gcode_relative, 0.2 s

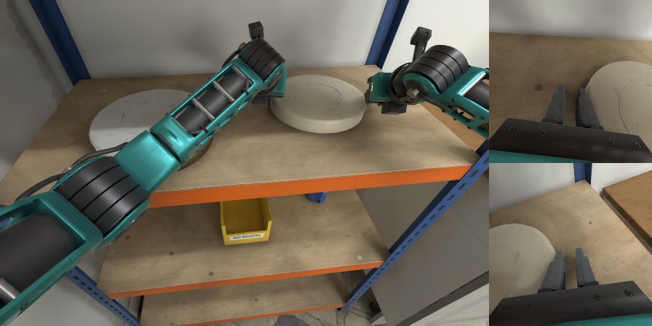R 600 -369 31, 74 -19 -64, -23 -97 1, 21. L 661 -112 30, 75 -16 -65, -22 -98 0, 22. Camera 122 -9 332, 70 -8 -71, -11 -99 0

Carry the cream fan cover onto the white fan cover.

T1 G91 G1 X-0.3 Y0.1 Z13.3 A0.0 B0.0 C0.0 S23.8
T2 G91 G1 X-0.6 Y-0.7 Z13.9 A0.0 B0.0 C0.0 S24.3
